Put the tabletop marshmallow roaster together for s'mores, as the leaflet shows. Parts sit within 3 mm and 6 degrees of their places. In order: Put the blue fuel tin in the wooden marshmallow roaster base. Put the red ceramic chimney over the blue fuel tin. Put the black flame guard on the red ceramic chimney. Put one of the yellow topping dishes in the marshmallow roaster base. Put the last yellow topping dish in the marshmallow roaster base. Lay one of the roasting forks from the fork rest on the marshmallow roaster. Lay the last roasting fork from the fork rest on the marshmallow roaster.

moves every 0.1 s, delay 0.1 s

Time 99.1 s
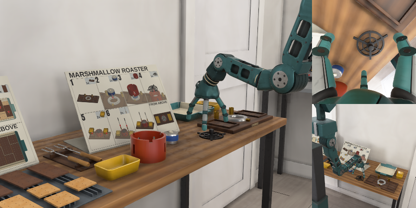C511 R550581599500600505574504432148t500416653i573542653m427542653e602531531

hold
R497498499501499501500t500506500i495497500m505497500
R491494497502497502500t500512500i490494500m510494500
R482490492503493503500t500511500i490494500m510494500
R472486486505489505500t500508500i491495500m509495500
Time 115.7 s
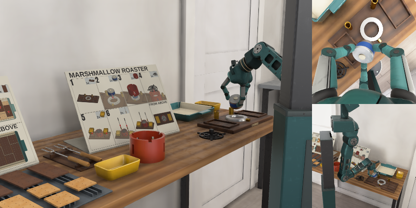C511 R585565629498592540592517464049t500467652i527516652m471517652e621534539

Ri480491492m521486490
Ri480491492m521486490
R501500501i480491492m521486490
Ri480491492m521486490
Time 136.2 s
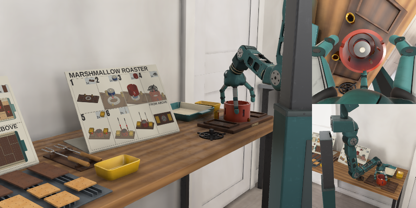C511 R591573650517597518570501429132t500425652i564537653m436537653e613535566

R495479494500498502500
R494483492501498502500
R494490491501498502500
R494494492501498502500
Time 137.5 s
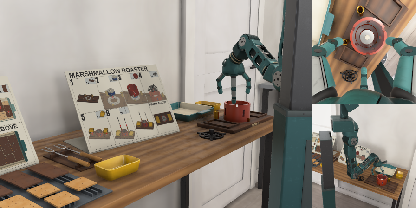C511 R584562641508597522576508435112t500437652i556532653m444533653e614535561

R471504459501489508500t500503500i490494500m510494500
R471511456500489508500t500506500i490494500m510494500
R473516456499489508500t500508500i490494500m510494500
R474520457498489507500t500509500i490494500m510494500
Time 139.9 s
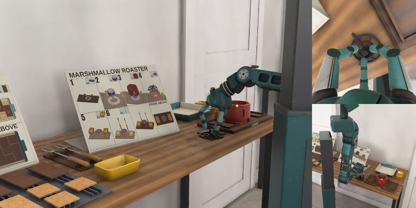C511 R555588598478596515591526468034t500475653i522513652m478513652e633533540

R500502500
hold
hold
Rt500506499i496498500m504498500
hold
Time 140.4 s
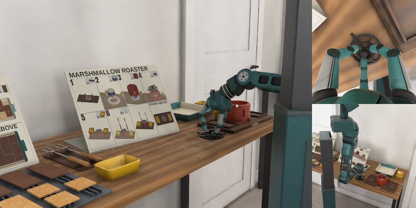C511 R555590598478596515591526468034t500475653i522512652m478513652e633533540

Rt500505500i496498500m504498500
Rt500504500i496498500m504498500
Rt500504500i496498500m504498500
Rt500505500i496498500m504498500
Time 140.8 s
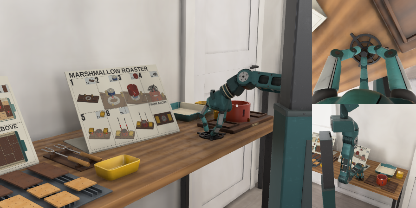C511 R555590598478596515591526468021t500482652i517510652m483510652e633533540

Rt500504500i496498500m504498500
Rt500499500i496497500m504498500
Rt500503498i496498498m503498498
Rt500509496i490494494m510494494
Rt500515493i484490489m516491490
Rt500515493i482489489m518489489
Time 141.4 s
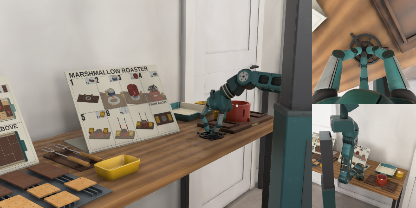C511 R555590598478596515591526468013t500486652i513508652m487508652e633533540

hold
hold
R500495500
R500490500
R501482502
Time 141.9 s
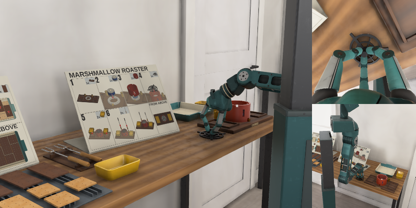C511 R555589598478596515591526468012t500487652i513507652m487508652e633533540

R502475504
R503466510500501500500
R506461516501501500500
R510460524501502500500
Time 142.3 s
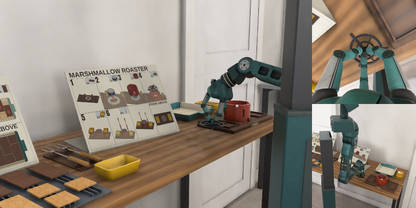C511 R556577600478596516591526467012t500487652i513507652m487508652e632533540

R514462531501502499500
R518464537501503499500
R521468539
R524473541500502498500
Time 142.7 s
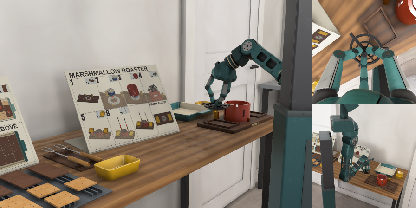C511 R562562613479596518590526465012t500487652i513507652m487508652e624534543

R527478543500502498500
R531484543499502498500
R533490543499502498500
R533496542499501498500
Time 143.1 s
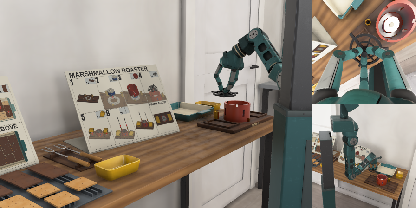C511 R574554631481597517590524463012t500487652i513507652m487508652e616535557

R533502540498501499500
R530510535498501499500
R524516528
R516520518499501500500
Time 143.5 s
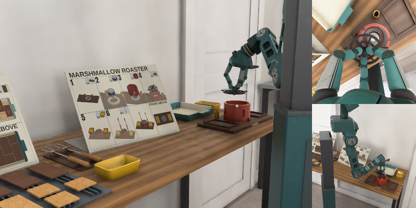C511 R587556647482597515589522461012t500487652i513507652m487507652e615534571

R509519510
R504516503
R501511500
R500505500
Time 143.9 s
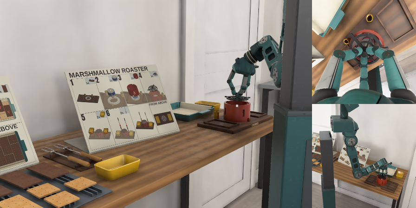C511 R591564650482597514589522460012t500487652i513507652m487507652e617533573

R500501500
hold
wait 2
R500501500
R500502500
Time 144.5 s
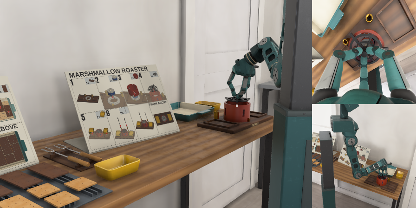C511 R591564650482597515589522460012t500487652i513507652m487507652e617534573

R500504500
R500504500
R500505499
R499505499
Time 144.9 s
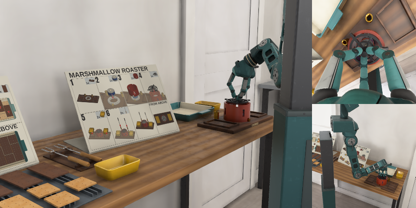C511 R591566651482597515589522460012t500487652i513507652m487507652e617534572

R500506499
R500505500
R500504500
R500503500
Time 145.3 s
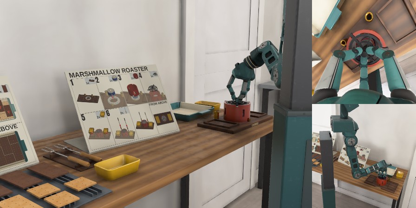C511 R591568650482597514589522460012t500487652i513507652m487507652e617534571

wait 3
R500500500t500507497i491494495m509495495
Rt500501500i499500500m501500500
Rt500499500i501500500m499500500
Rt500499500i501501500m499501500
Rt500498499i501501499m499501499
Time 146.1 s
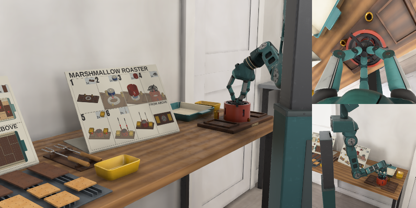C511 R591569650482597515589522460016t500485653i514508653m485508652e617534571

Rt500498499i502501499m498501499
Rt500491500i507504500m492505500
Rm493504501
Rm496503501
hold
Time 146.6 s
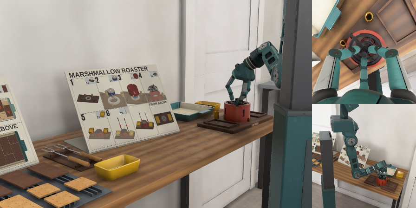C511 R591569650482597515589522460030t500477652i520511652m479512652e617534571

R500498500t500499500
R500495500
R500489500
R500482499501501500500
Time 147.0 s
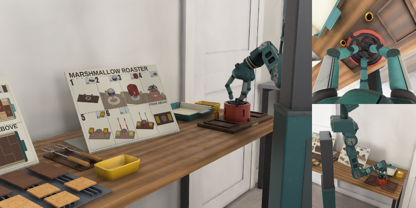C511 R591568650482597514589522460034t500475652i522512652m478513652e617534571

R501477496501504500500
R503475492502509500500
R506477486503515501500
R508481478505522503500
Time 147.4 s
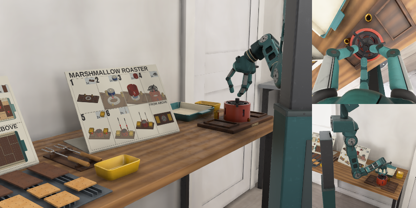C511 R591560649483597517586523455034t500475652i522512652m478513652e616534570

R510485474506525504500
R511488474505524504500
R510491480504520504500
R507495486503514503500
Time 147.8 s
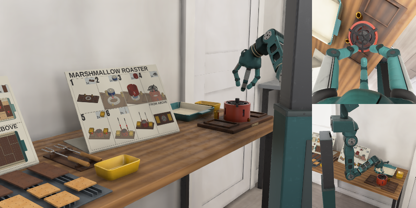C511 R595553639486595529566531432034t500475652i522513652m478513652e616536553

R504498493502508501500
R502499497500504500500
R500500500
R500500500500500500500
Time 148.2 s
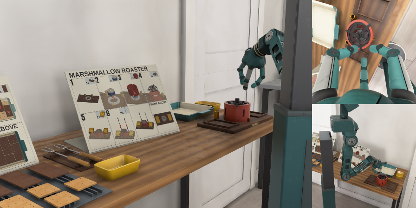C511 R598551636488593534555534424034t500475652i522513652m478513652e617535545

hold
R500500500
B503500504
B511500516
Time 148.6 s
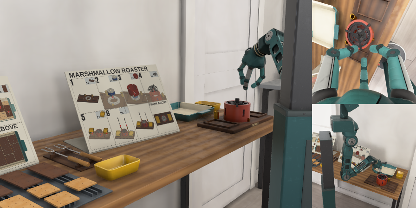C511 R597551636488593534555534424034t500475652i522513652m478513652e617535545

B523501534
R499501503 B535502556
B544504573
R498502504 B550505583
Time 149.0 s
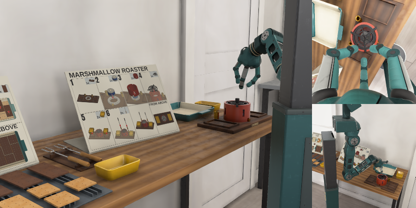C511 R592551642486593534559535427034t500475652i522513652m478513652e616535553

B553506585
R498500499 B552506581
B547505572
B539505559
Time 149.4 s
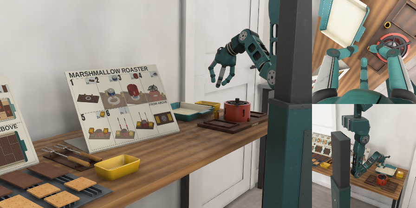C511 R567551656480593529573534441034t500475652i522513652m478513652e611535574

B529504543
R502499498 B517503523
hold
R503498497
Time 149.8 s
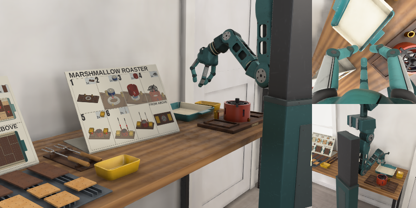C511 R551552662476594526581534451034t500475652i522513652m478513652e605535585

hold
hold
R499501502
hold
